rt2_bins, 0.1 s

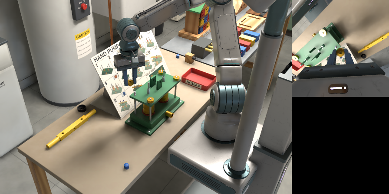R 416 140 226, 0 0 -100, 50 87 0, 25. Base. Camera -292 920 965, 49 -61 -61, -78 -63 0

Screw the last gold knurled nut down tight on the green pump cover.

0 127 124 125 128 127 134 213 128 128 128
